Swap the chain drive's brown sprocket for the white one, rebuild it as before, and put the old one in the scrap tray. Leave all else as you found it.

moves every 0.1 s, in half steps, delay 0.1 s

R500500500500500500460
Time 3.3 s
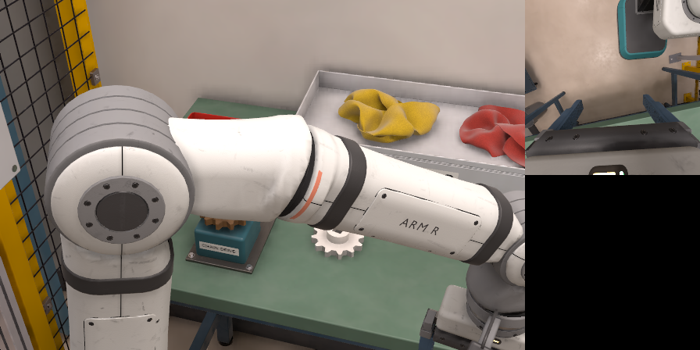C537 R555662361500600499410500543110e471570344

R491494512500500500460
R474484530500498500460
R456474551502498499460
R445468567502496499464
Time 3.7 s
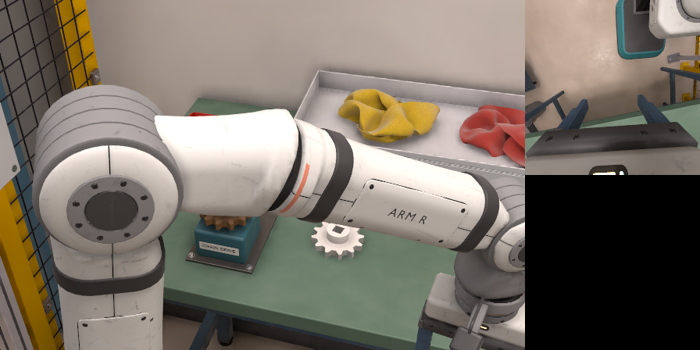C537 R551660366500600499410500543086e468569343

R436470575
R434472579501496502500
R434474579501496502500
R435478581501496502500
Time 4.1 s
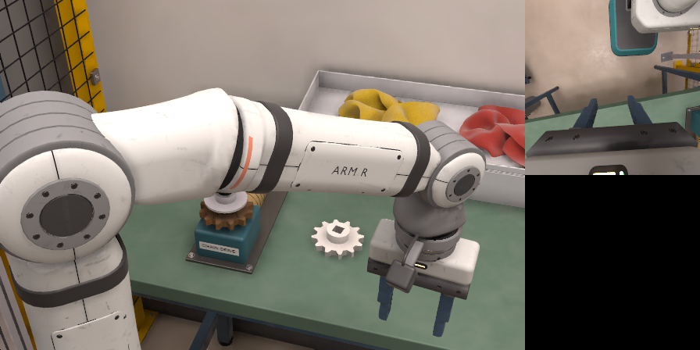C537 R538654382501600500408501540054e459569341

R431482583501496502500
R431484583501496502500
R431486583501496502500
R431488583501496502500
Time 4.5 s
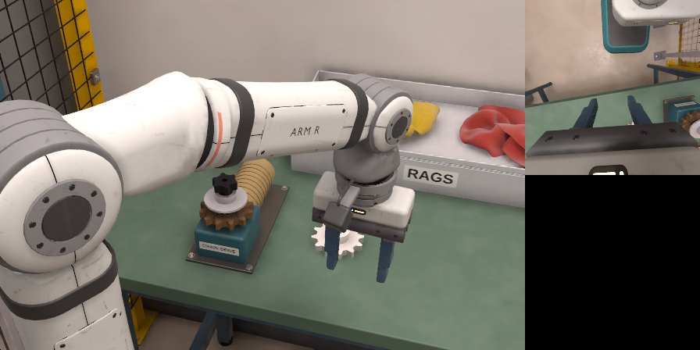C537 R523650400501600499407501538054e457569339

R431492583501496502500
R431492583501496502500
R432494584501496502500
R432496584501496502500
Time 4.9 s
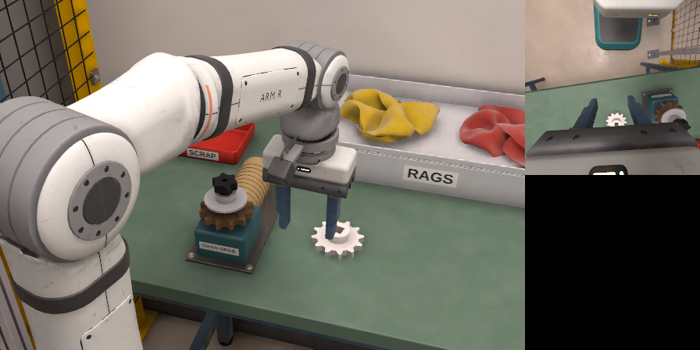C537 R508648418501600499406501535054e459569341

R431500583501496502500
R431500583501496502500
R432502584501496502500
R432504584501496502500
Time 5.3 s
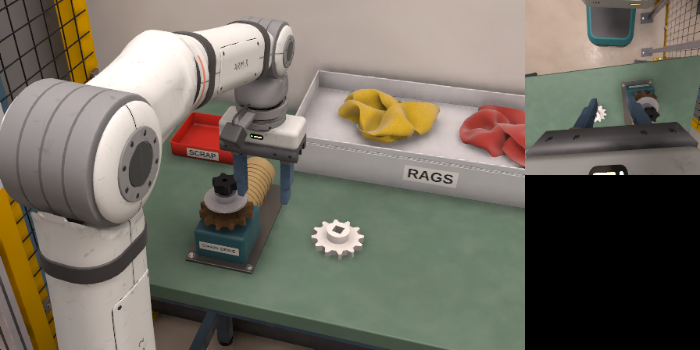C537 R494647436501600499405501532054e463569349

R435504581503496501500
R438504574503496501500
R450504559
R467504542501498502500
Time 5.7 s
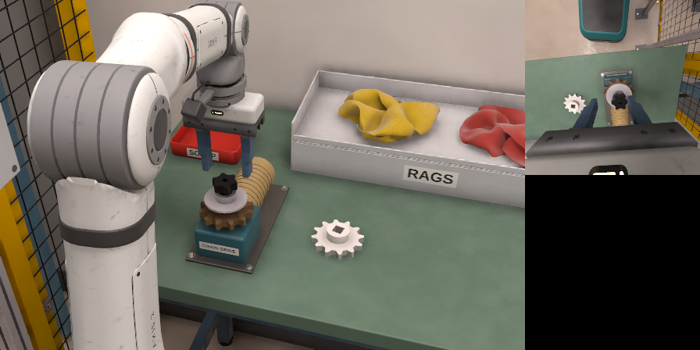C537 R479648454501600500404501529054e464572364

R483502522
hold
hold
R500500500
hold
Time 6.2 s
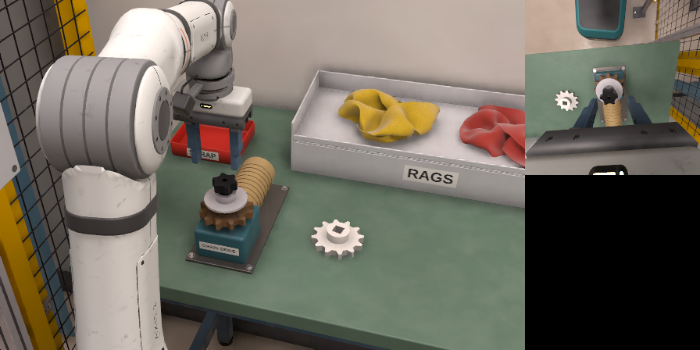C537 R477649456500600500404500529054e464572366

hold
R500500500500504500500
R503504501500526500500
R504508502500554500500
R506512501500580500500
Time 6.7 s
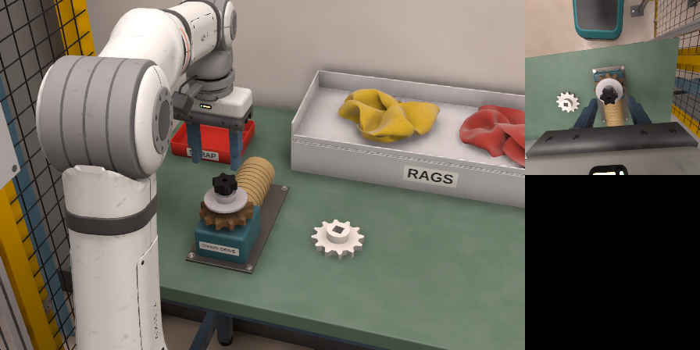C537 R477649457500600500407500536054e464572366

R506516501500598500500
R506518501498608501500
R507518503498610501500
R505518504500610500500
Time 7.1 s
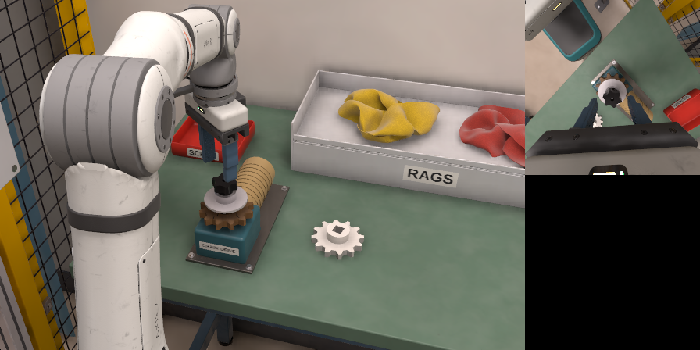C537 R478652457500600500452500588054e464573368

R504518502500610500500
R503518501500610500500
R503518501500610500500
R503518501500610500500
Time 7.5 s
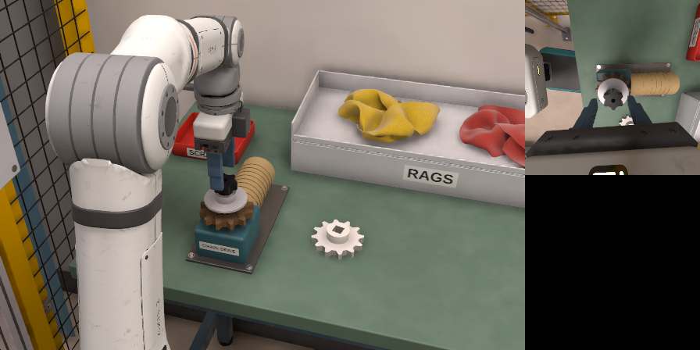C537 R479656457500600500533500594054e464573369

R503518501500608500500
R503518501500604500500
R500518500500594500500
R500514500500572500500
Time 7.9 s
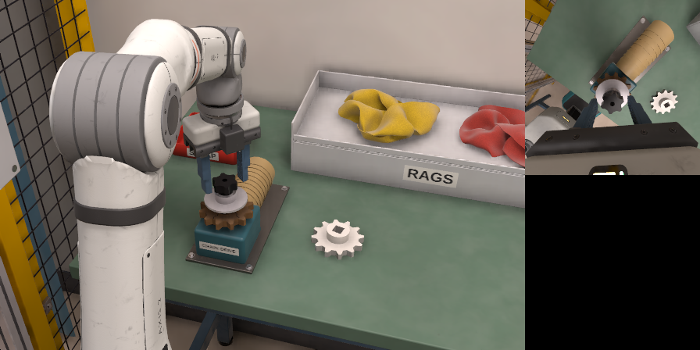C537 R480661458500600500595500532054e465574371

R500508500500548500476
R500502500500524500500
hold
hold
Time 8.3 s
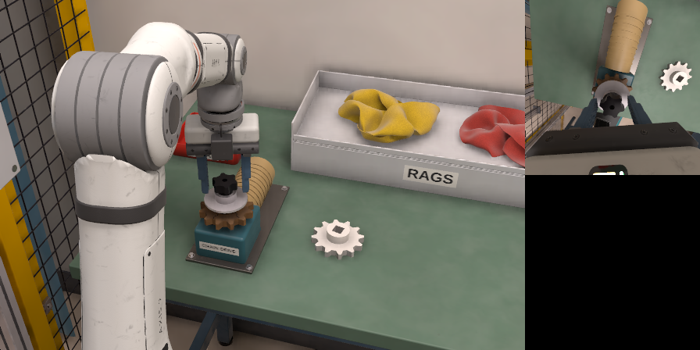C537 R480663458500600500600500502052e465574371

hold
hold
hold
hold
R500498500502452499500
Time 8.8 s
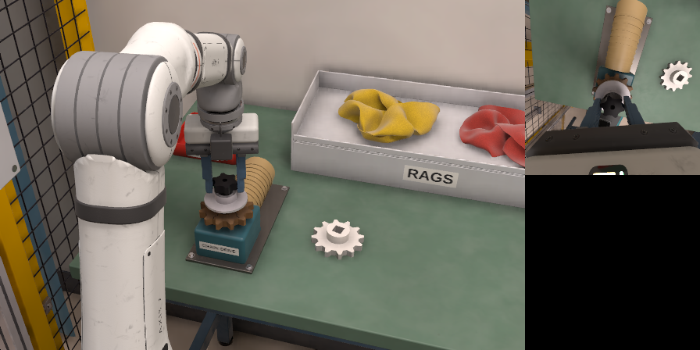C537 R479663458500600500600500502040e465574371

R500496500502406499500
R500496500502390499500
R500496500502388499500
R500496500502388499500
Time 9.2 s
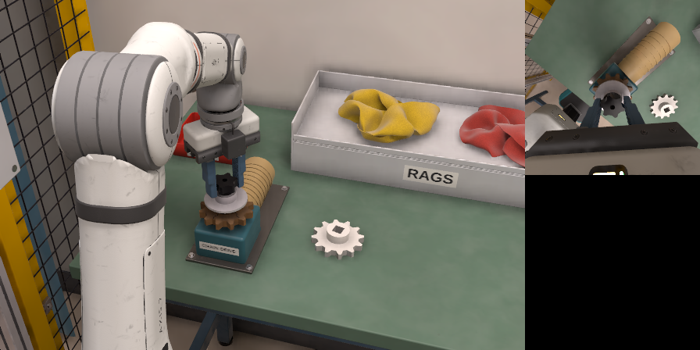C537 R479663458500600499577501563040e465574371

R500496500502390499500
R500496500503390501500
R500496500503388501500
R500496500503388501500
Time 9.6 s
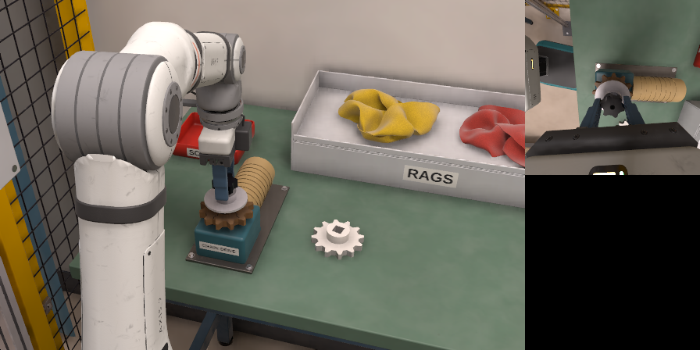C537 R479662458500600499504501600040e465574371

R500496500503388501500
R500496500503388501500
R500496500501390502500
R500496500501390502500
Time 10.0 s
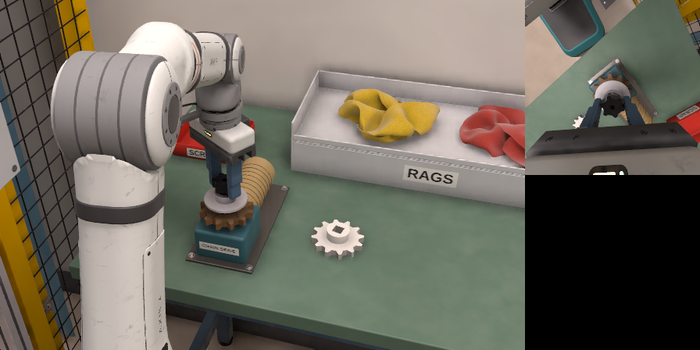C537 R479662458501600499428501569040e465574371

R500496500501388502500
R500496500501388502500
R500496500501388502500
R500496500501390502500
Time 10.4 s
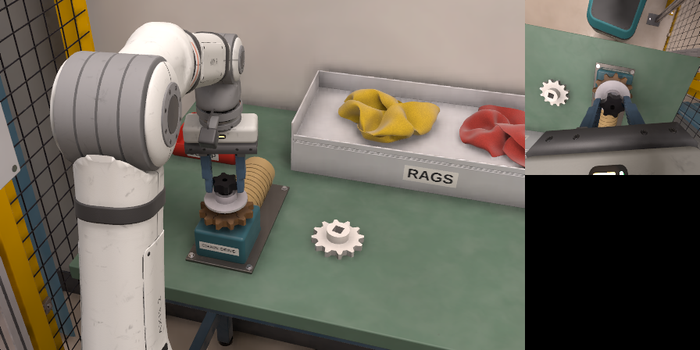C537 R479662458501600500400501493040e465574371

R500496500501390502500
R500494500501388502500
R499494498499388503500
R499494498498388501500
